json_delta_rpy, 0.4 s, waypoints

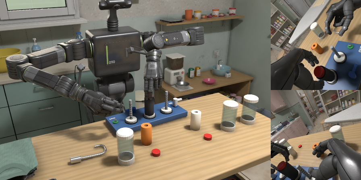R 537 -178 133, 0 89 -45, 100 0 0, 36, tips 15 22 124, 24 73 125, 6 74 125, -10 40 66, -21 39 59. L 514 -23 141, -1 0 -100, -87 50 0, 46, tips 15 -16 124, 23 -77 125, 6 -78 125, -10 -40 66, -22 -39 60. Camera 1400 -473 576, -85 37 -39, 41 91 -3

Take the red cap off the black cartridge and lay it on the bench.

{"right": {"position": {"x": -17.4, "y": 23.7, "z": -15.1}, "rotation": {"roll": 8.8, "pitch": 0.2, "yaw": 0.0}, "grip": 0.37, "thumb": {"thumb_x": 0.1, "thumb_y": -1.1, "thumb_z": -0.1}, "index": {"index_x": 0.1, "index_y": -1.0, "index_z": 0.0}, "middle": {"middle_x": 0.0, "middle_y": -1.6, "middle_z": -0.1}, "ring": {"ring_x": 0.0, "ring_y": 0.0, "ring_z": 0.2}, "little": {"little_x": 0.2, "little_y": 0.0, "little_z": 0.0}}, "left": {"position": {"x": 0.5, "y": -0.3, "z": 0.3}, "thumb": {"thumb_x": 0.1, "thumb_y": 0.4, "thumb_z": 0.2}, "index": {"index_x": 0.0, "index_y": 0.2, "index_z": 0.0}, "middle": {"middle_x": 0.0, "middle_y": -0.6, "middle_z": -0.4}, "ring": {"ring_x": 0.0, "ring_y": 0.0, "ring_z": 0.1}, "little": {"little_x": 0.4, "little_y": 0.1, "little_z": -0.7}}}
